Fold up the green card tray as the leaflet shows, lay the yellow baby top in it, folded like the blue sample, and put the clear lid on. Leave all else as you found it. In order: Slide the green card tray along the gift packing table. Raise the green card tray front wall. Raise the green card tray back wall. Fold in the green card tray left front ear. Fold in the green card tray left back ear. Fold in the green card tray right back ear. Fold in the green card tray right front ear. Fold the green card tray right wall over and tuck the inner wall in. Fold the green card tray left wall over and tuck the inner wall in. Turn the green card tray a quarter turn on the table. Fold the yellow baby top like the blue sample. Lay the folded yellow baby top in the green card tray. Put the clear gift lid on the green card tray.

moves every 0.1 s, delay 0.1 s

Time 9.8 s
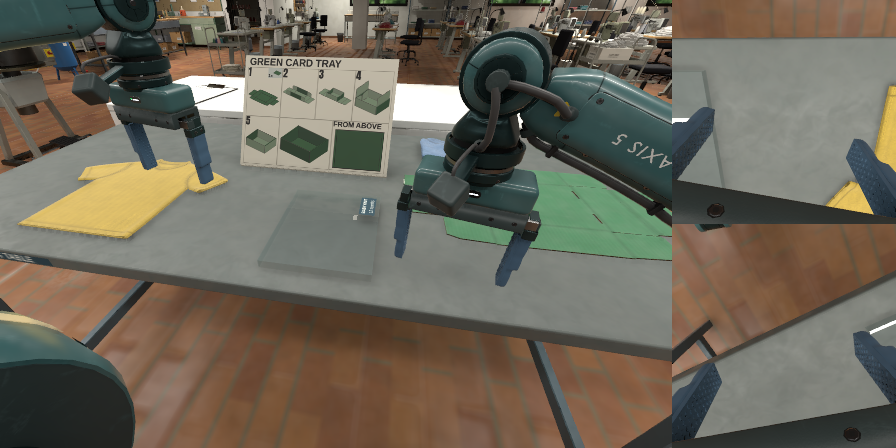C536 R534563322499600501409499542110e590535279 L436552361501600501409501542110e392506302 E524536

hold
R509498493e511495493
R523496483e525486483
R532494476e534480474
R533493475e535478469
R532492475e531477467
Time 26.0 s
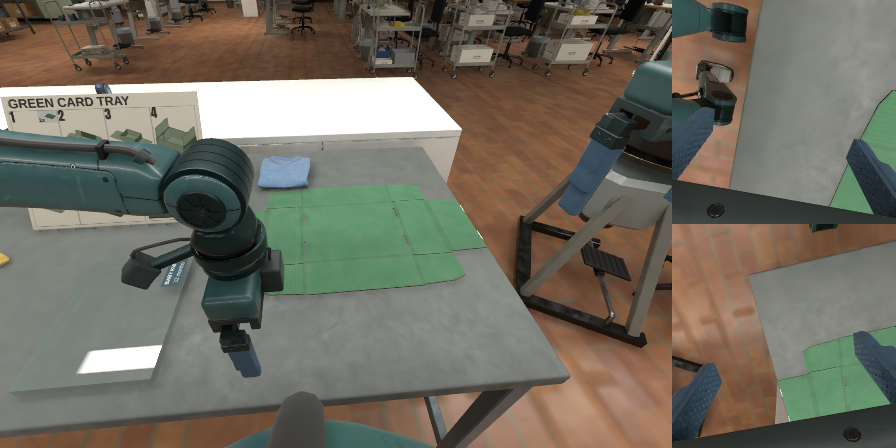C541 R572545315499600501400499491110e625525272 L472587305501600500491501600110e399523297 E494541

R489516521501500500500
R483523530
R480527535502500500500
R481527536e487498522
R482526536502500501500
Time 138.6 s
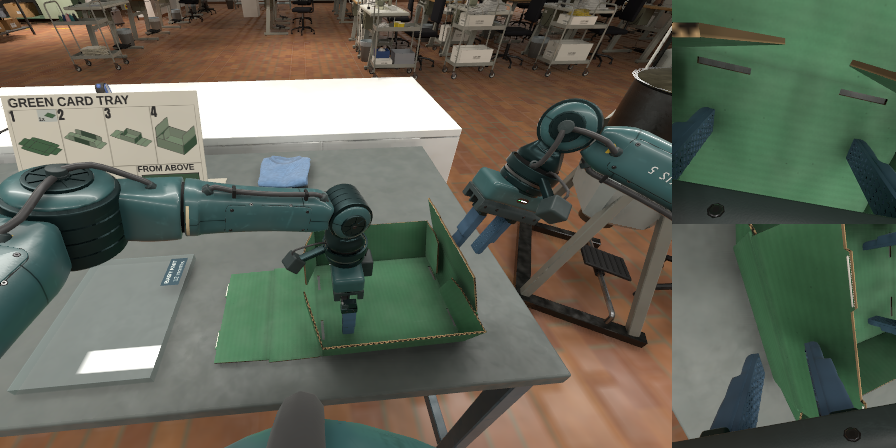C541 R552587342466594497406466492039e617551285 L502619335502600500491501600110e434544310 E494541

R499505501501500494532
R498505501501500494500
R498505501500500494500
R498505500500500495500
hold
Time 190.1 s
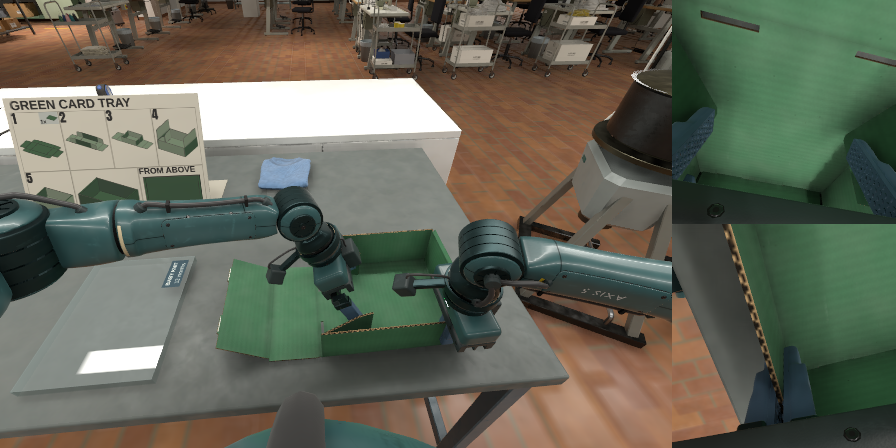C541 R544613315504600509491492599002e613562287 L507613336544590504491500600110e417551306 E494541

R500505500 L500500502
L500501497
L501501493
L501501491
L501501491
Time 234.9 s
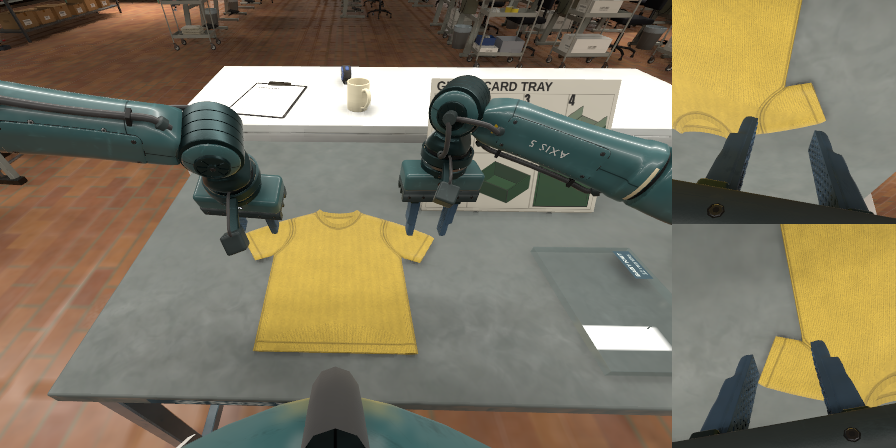C543 R536591349499600500400499502044e597546302 L469588344500593537400497509044e399516300 E500543

R483517530 L538515478491499499500e533503518
R483518531 L538515479491499499500
R484517531 L538516479492499499500
R484517531 L539516477492499499500
R484516531 L538516476492498499500
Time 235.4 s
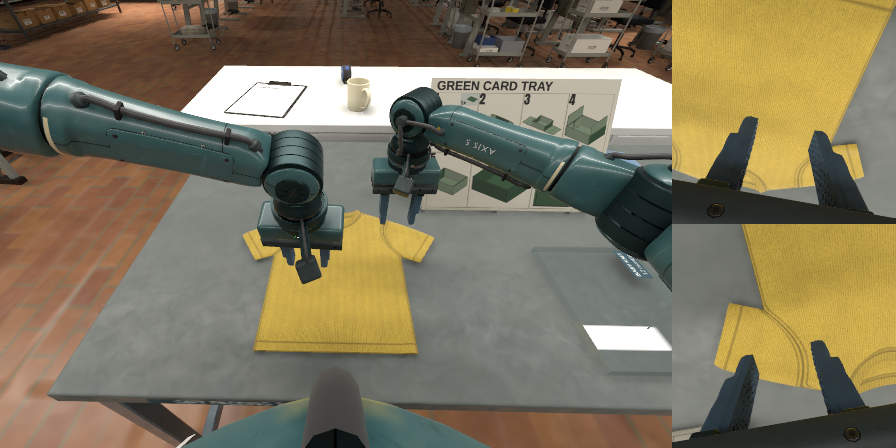C543 R528600365500600500400500503044e581548309 L490596332500597523400499507044e417519310 E500543

R483517530 L539517477491498499500e538513511
R484518528 L540517478491499499500e539514509
R489522521 L539516479492499499500e537514506
R493526514 L536516480493499499500
R497525507 L530521484494499499500
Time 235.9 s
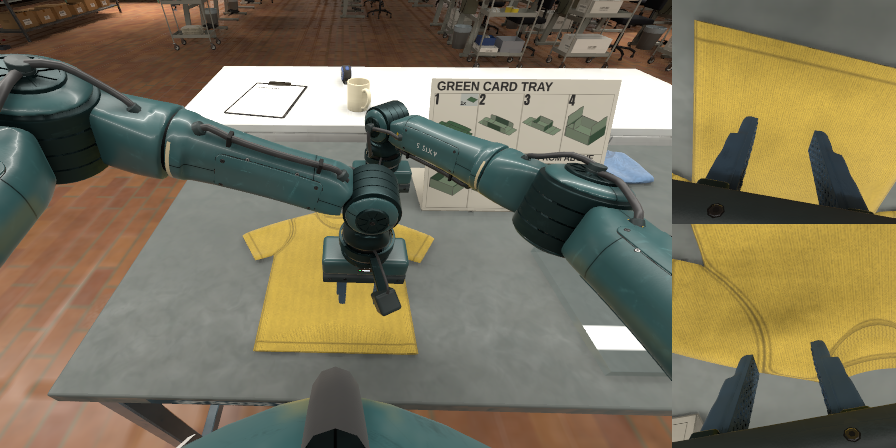C543 R521610379500600500400500503044e561550314 L511605320500600507400500504044e437526315 E500543

R498519502 L521527489496499500500
R499511501 L512528494498500500500
R500504500 L506524498
R500503500 L501516500
R500504499 L500509500
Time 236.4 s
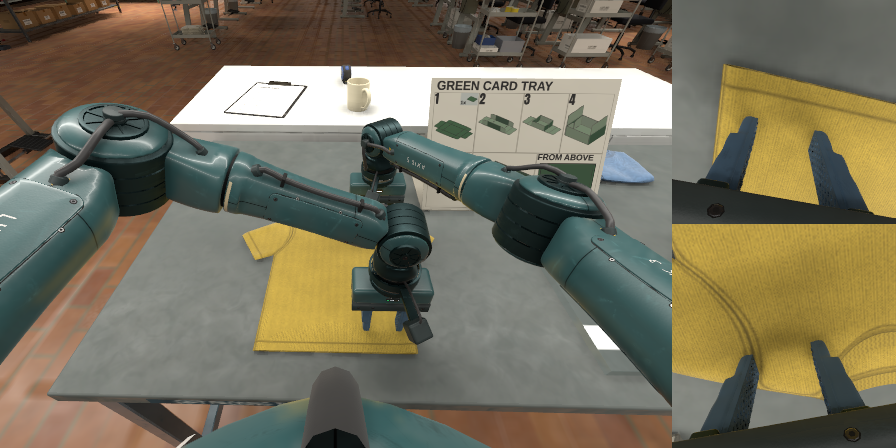C543 R520618380499600501400499503044e556554313 L519618315500600502400500503044e448537316 E500543

R499504499 L500504500
R500503500 L501503500
hold
R500502500
L500502500
hold
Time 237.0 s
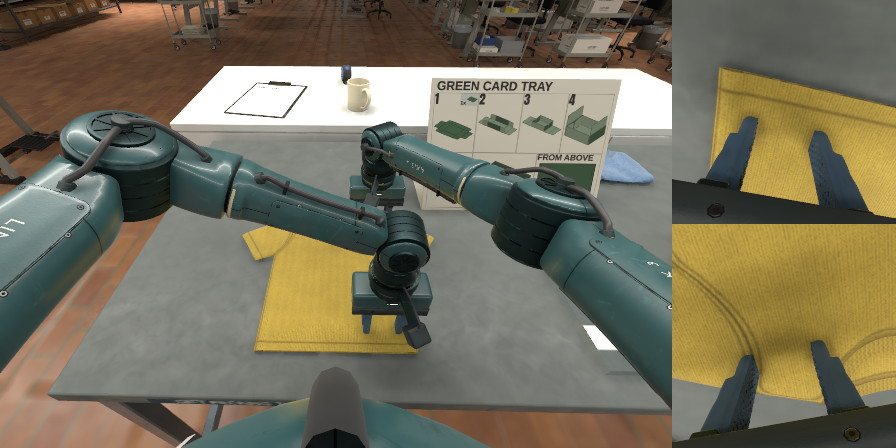C543 R520619380499600501400499503044e555555313 L519620316501600502400501503044e448538316 E500543

R500502500499501500491 L500502500500500500491
hold
R500502500500500500500 L500502500499500500491
R501502500500500500491 L500502500499500500491
L499502500500500500491
R500501500500500500491 L499502500500500500491
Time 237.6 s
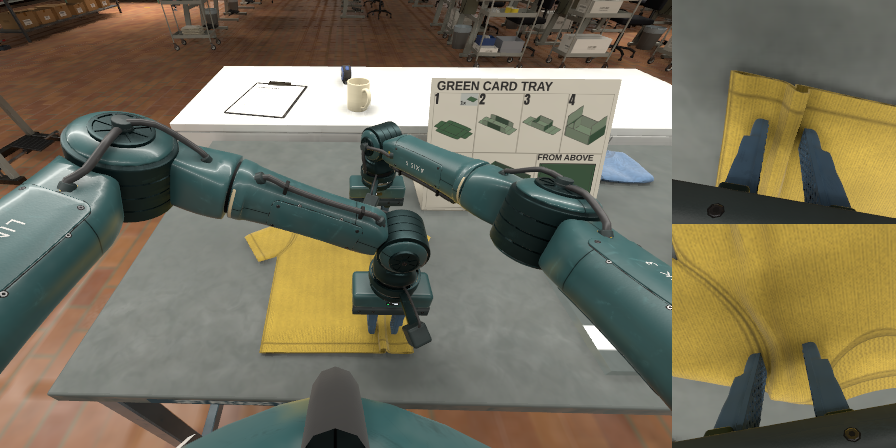C543 R520619380499600501400499503027e555555313 L519619316501600502400501503026e448538316 E500543

L499502500500500500492
R501502501500500500492 L500502500500500500492
hold
R500502500500500500495 L500503500500500500496
hold
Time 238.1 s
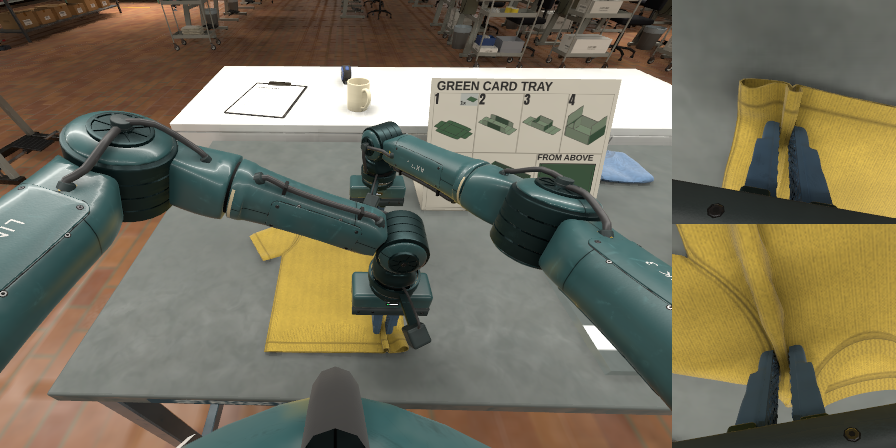C543 R520619380499600501400499503011e555555313 L519619316501600502400501503010e448538316 E500543

R500502500500500500497 L499502500499500500497
hold
hold
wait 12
R500496500 L499496499
R501489500 L499488499
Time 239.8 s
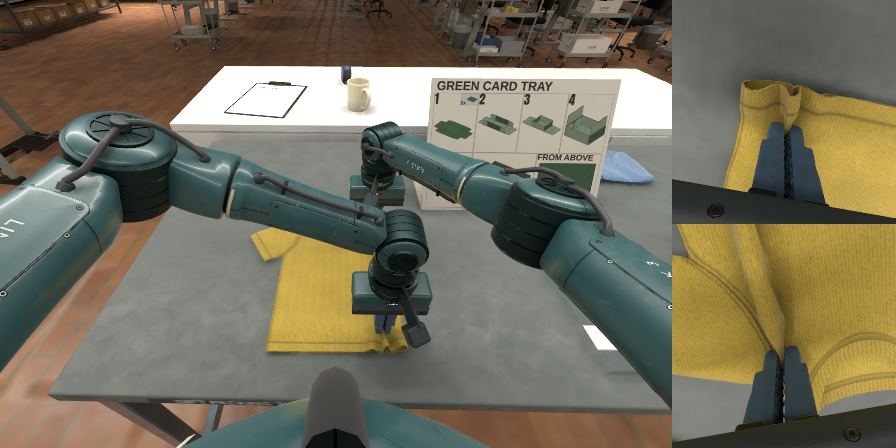C543 R520619380499600501400499503004e555555313 L519619316501600502400501503003e448538316 E500543

R502479500 L501478499e498485500
R504473499e510488502 L502473498e500481498
R503481499 L501482498e501486499
L501494499e500496499
Le501500500
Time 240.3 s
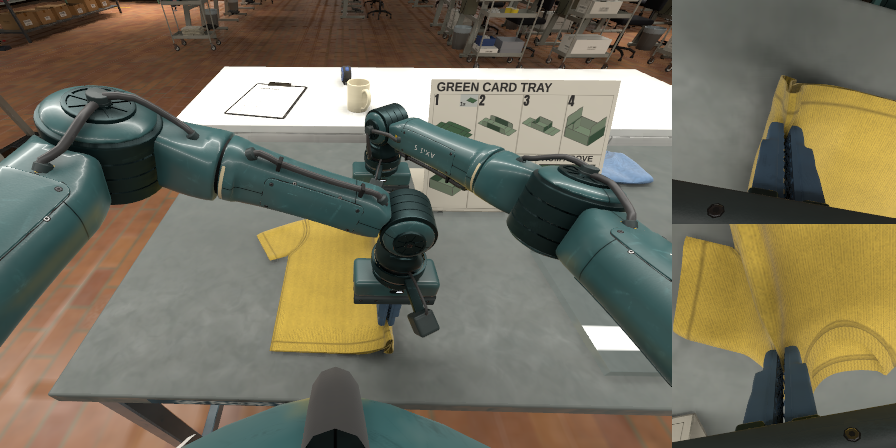C543 R521609380499600501400499503004e560551314 L519609315501600502400501503003e447531316 E500543

hold
hold
R500501500
hold
hold
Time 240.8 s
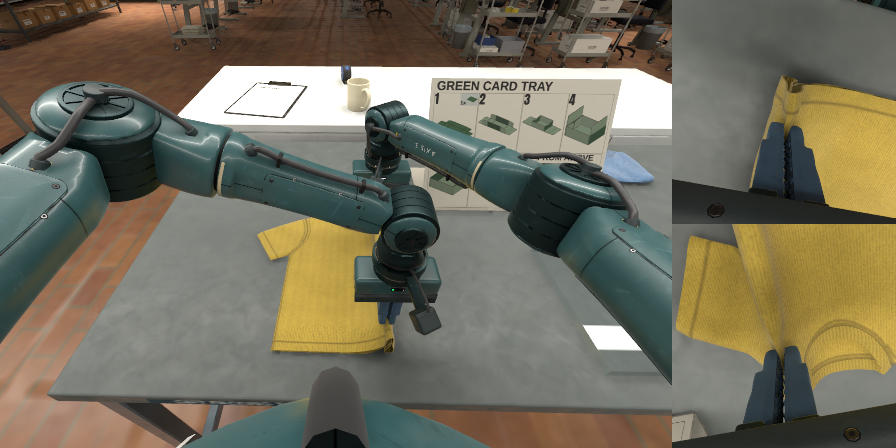C543 R521609380499600501400499503004e559551314 L519610315501600501400501503003e447531316 E500543

R500500501
hold
hold
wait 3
R503494498500500499500 L502494499500500499500
R506488496500500498500 L505487497500500497500
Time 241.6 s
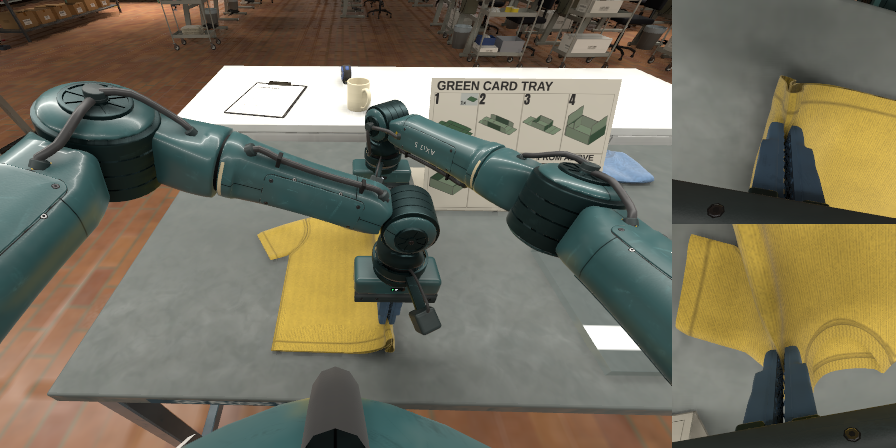C543 R521609380499600501400499503004e560550314 L519610315501600501400501503003e447531316 E500543

R510480495500500498500 L507480494500500495500
R512475494500500497500 L509474493500500494500
R514473493501500497500 L510472493500500494500
R514473493501500496500 L512472493499500493500
R515473493500500496500 L512473493499500493500
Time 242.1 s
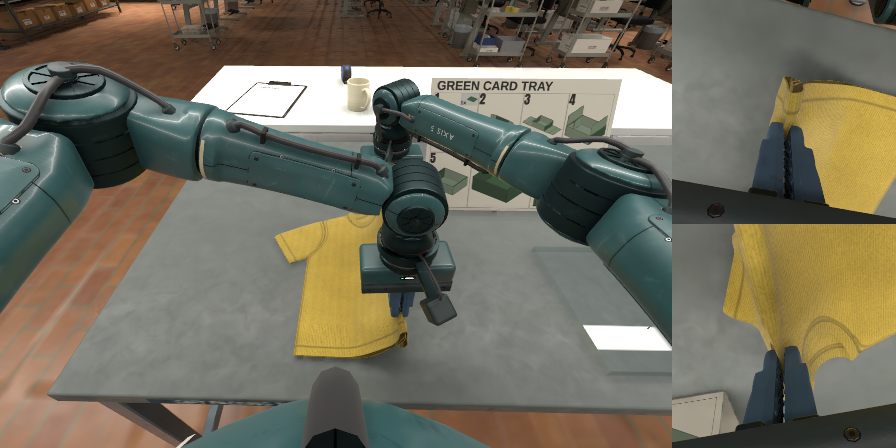C543 R526598377504600502400504503004e567546313 L523598312510600502401510503003e445527315 E500543

R515471493500500496500 L512473494500500493500
R516472493501500497500 L514473494500500493500
R518472493501500497500 L515473494500500493500
R519473493500500496500 L516473494500500493500e502489498
R519473494500500496500 L517474494499500493500e503490498
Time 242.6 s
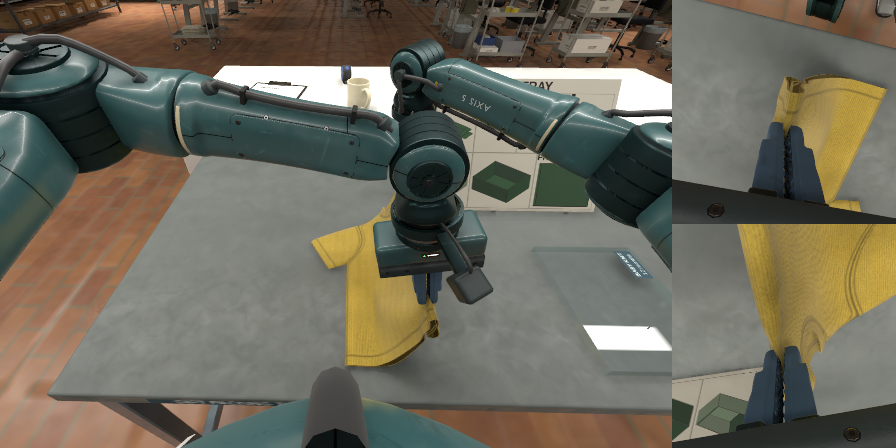C543 R535584373510599504401510504004e576538312 L530584309522597501403522503003e443522315 E500543

R520474494501500497500 L518474494499501493500
R522474493501501497500e517479493 L518475494500501494500
R522474492501502497500e516472492 L520475494500502494500
R522474492500502497500e514474491 L522474494500502494500
R523475493500502497500e513476490 L523475494500502494500
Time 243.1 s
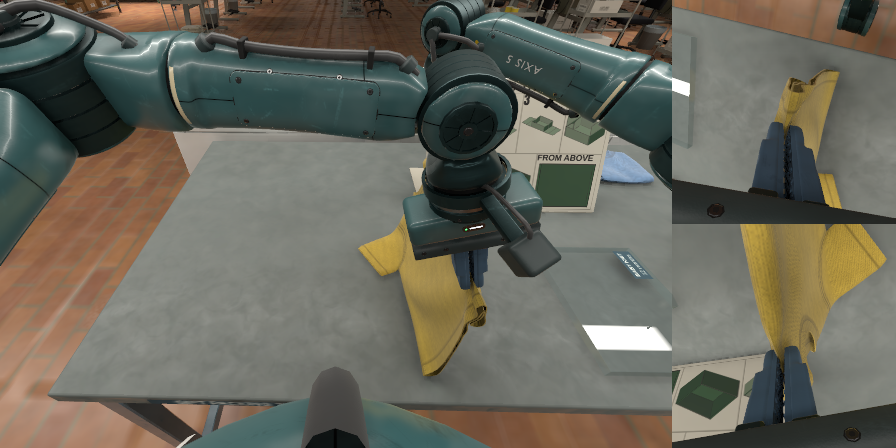C543 R547568369516599505401516505004e586526308 L541568305535594500406535505003e448517313 E500543

R525475494501502496500e513477489 L523475494499502494500
R526475494501502496500e513478488 L524475493499502493500
R525476494501502497500e512479488 L524475493500502493500
R526475494501502497500e511477486 L525475493500502494500
R525475494501502497500e509479487 L525476493500502494500
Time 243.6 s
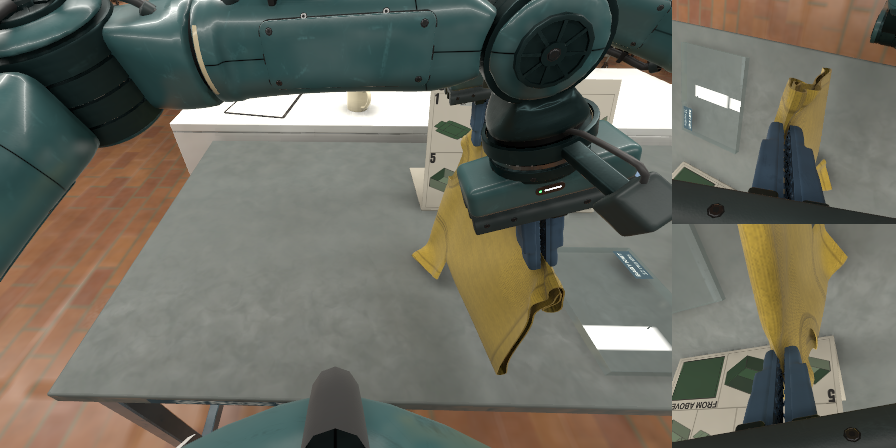C543 R559556366522597506403521509004e591516302 L552556301544590498411544508003e454515312 E500543

R520479495e506483490 L520480495500502495500
R514485497500501498500e503485491 L515485497500501496500
R507493499 L508492499
R502497500
hold
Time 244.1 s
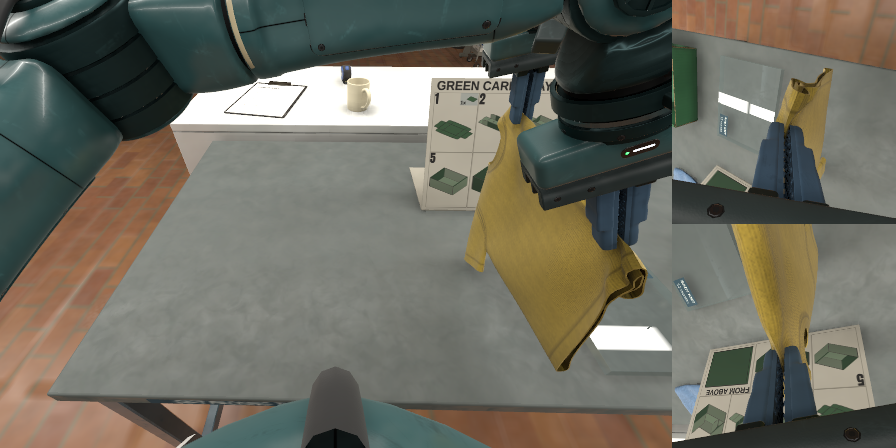C543 R568546363525597506404525511004e594507297 L562546299550586496414550510003e460512309 E500543

hold
hold
hold
hold
hold
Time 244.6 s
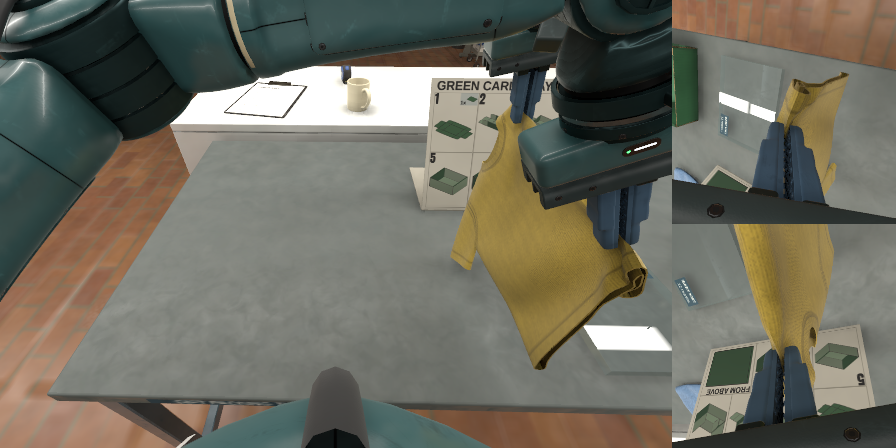C543 R568546363526597506404525511004e594507297 L562547299550586496414551510003e460512309 E500543

hold
hold
hold
hold
hold
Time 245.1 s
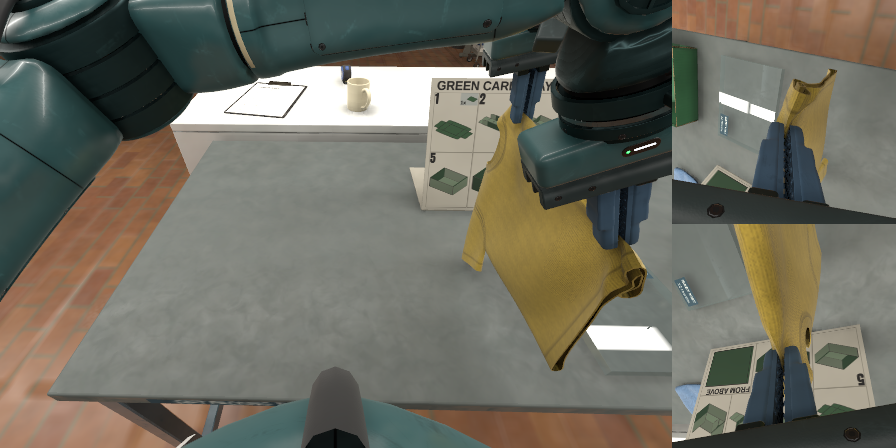C543 R568546363526597506404525511004e594507297 L562547299550586496414551510003e460512309 E500543

hold
hold
hold
hold
hold
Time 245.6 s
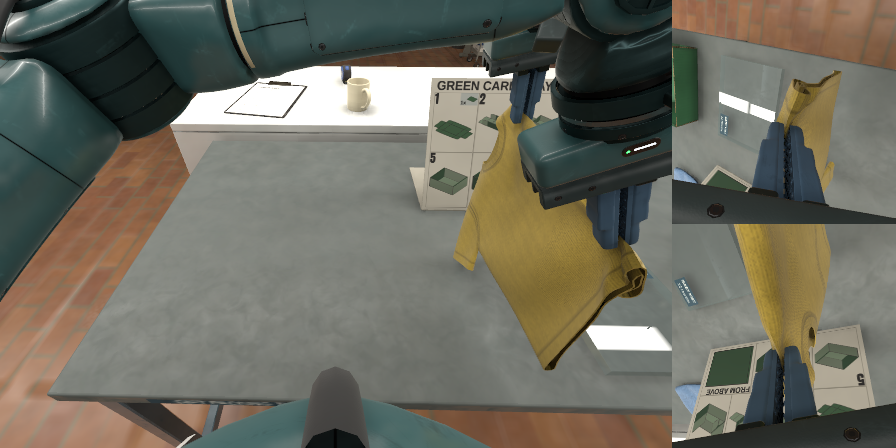C543 R568546363526597506404525511004e594507297 L562547299550586496414551510003e460512309 E500543

hold
hold
hold
hold
hold
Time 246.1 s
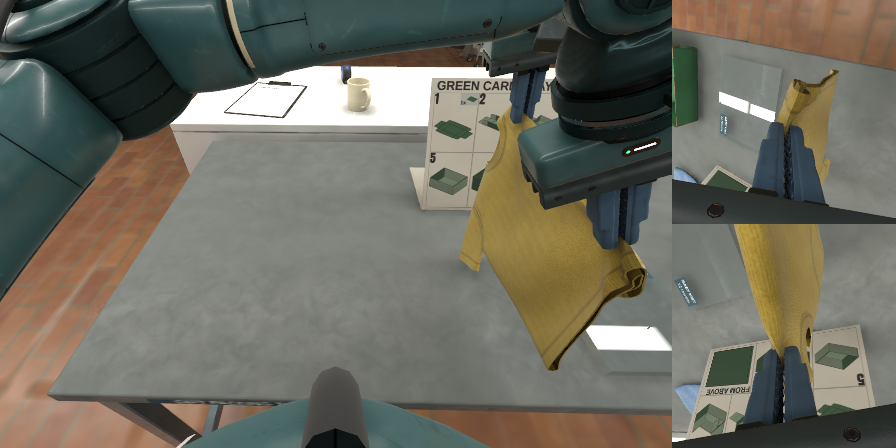C543 R568546363526597506404525511004e594507297 L562547299550586496414551510003e460512309 E500543

hold
hold
hold
hold
hold
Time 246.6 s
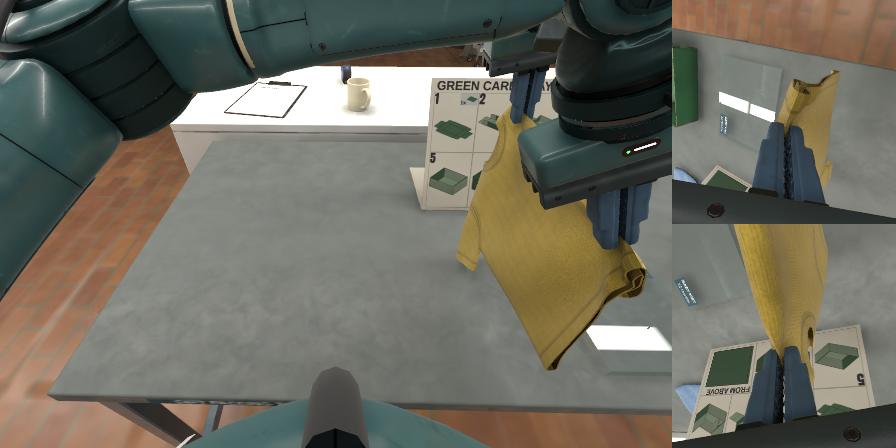C543 R568546363526597506404525511004e594507297 L562547299550586496414551510003e460512309 E500543

hold
hold
hold
R494504500501500499500 L494504500
R488510500 L487509501
R480516501502499499500 L480514503
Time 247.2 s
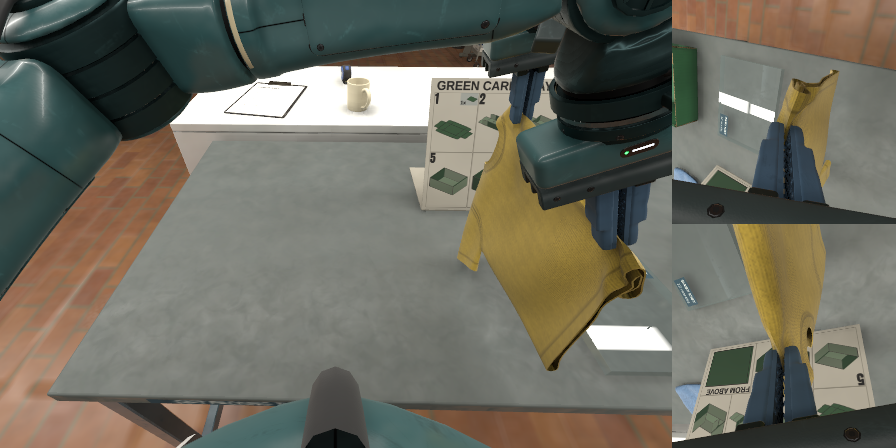C543 R566548363526596507404525511004e593508298 L560548299550586496414550510003e457513311 E500543

R476519503502499499500 L476518504
R474521503502499499500 L474520503
R474521502502500499500 L473521502e474508505
R474521502503500499500 L473521502
R474521502503499499500 L474521502
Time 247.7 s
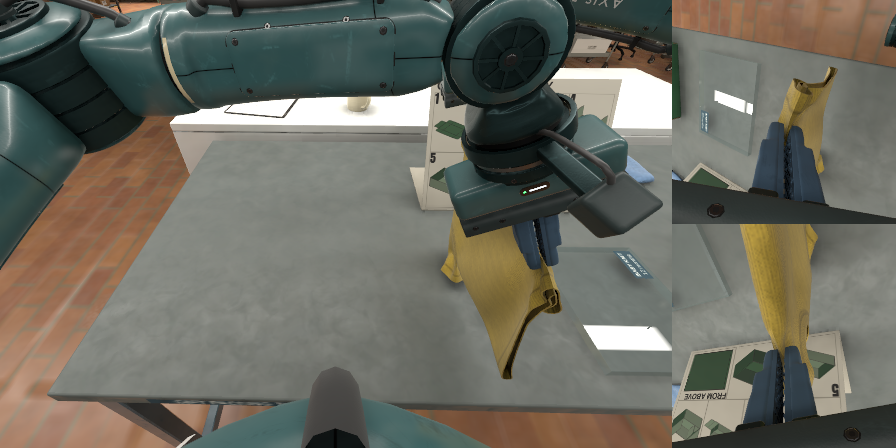C543 R555557364528596510404527511004e589511302 L548557301551586496414551510003e446518313 E500543

R474522503502499499500 L474522503
R475523503502499498500 L473522504
R475523503503499498500 L473522504
R474523502503499499500 L474523503
R474522503504499499500 L475524502
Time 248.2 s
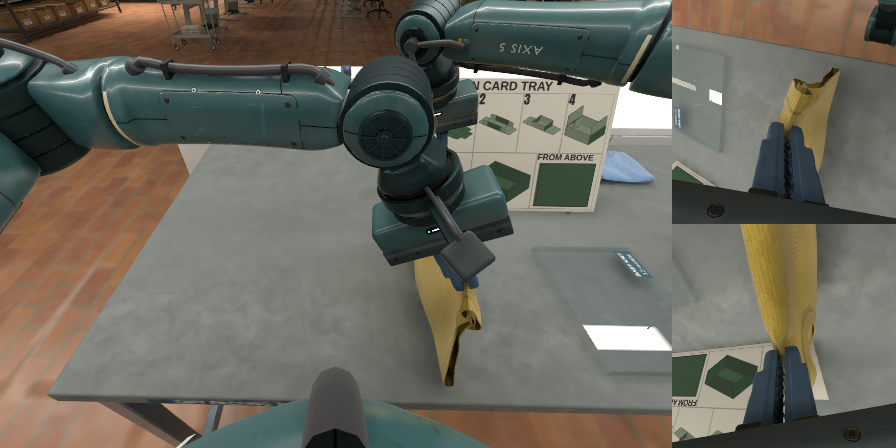C543 R541569366530594515405529511004e581515307 L534569303551586496414551510003e432525315 E500543

R473523503504499498500 L474525503e474512496
R474523502504498498500 L475524503e475510495
R475524502504498498500 L476524503
R476524502504499498500 L476525502
R475524503504499498500 L475525502
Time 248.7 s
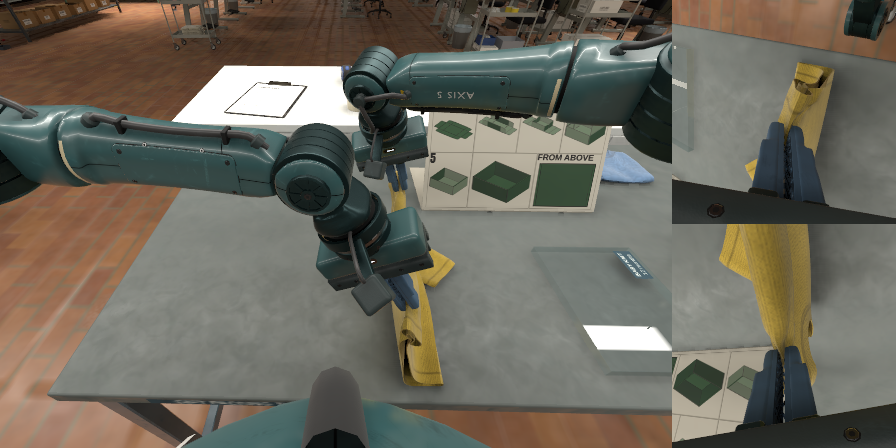C543 R527582367533592522406531511004e570520312 L520582304551586496414551510003e418532313 E500543

R475524503503498498500 L474525502
R475524504503498498500 L474525502
R474524503504499499500 L475524502
R474524502504499499500 L475525502
R475523501503499499500 L475524502
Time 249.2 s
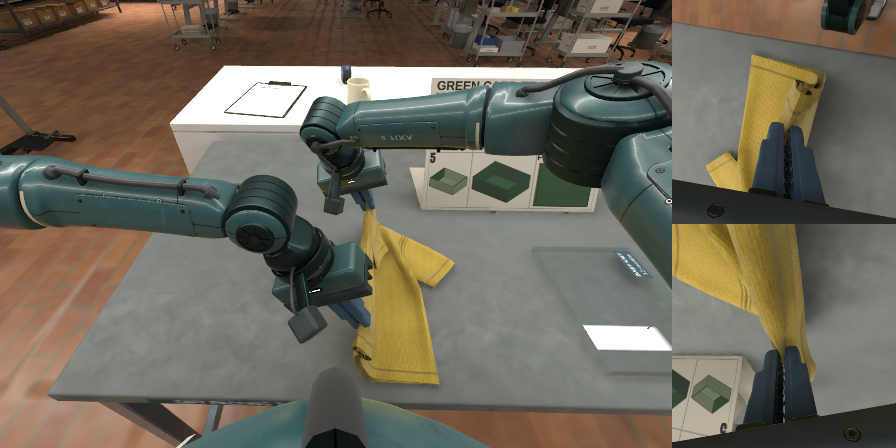C543 R513595369536589528407534511004e556528314 L507595306551586496414551510003e404540307 E500543

R476523501503498499500 L475523502
R475522502504498499500 L475523502e479507485
R475521503504499499500 L476522502
R475521503503499498500 L476522502
R476522502503498498500 L477522502
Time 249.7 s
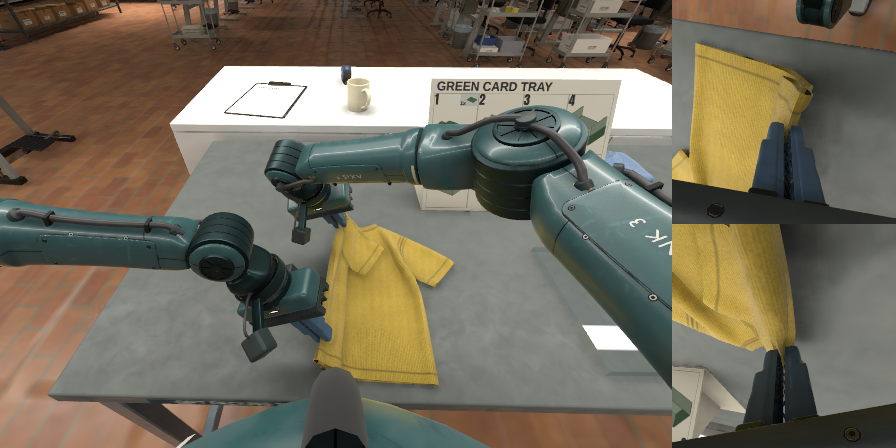C543 R499608370537586535407535511004e537540313 L492609307551586496414551510003e391547298 E500543

R480518502503498499500 L480518502
R486512502 L484512502
R493506501501500500500 L491506501
hold
hold
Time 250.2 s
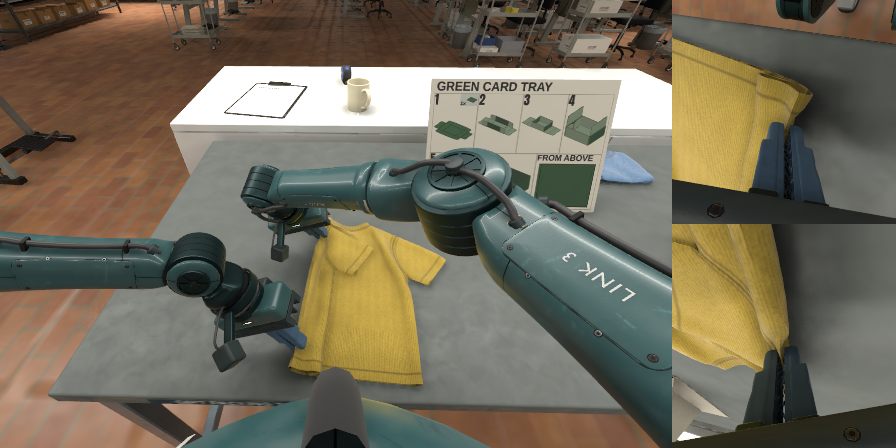C543 R491615371538584538408537511004e529545310 L484616308551586496414551510003e386549293 E500543

hold
hold
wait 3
R500500500500500500526 L500500500500501500527
hold
L500500500500500500500
